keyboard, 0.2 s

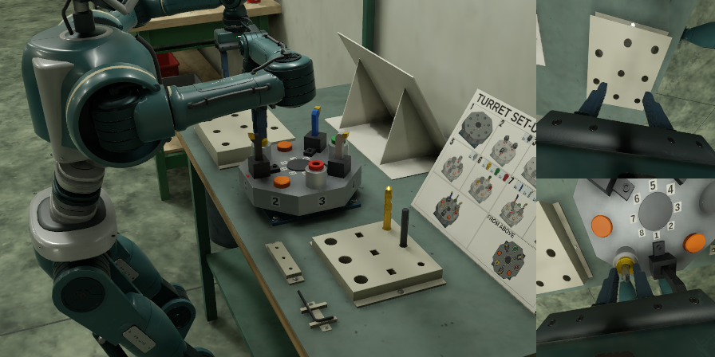R -46 644 1437, 0 100 0, 33 0 -94, 25. L -102 586 1692, 0 100 0, -95 0 -33, 61. Base. Camera 798, -2 47 88, 100 4 0

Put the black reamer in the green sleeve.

R> d1 r17 s1 z5
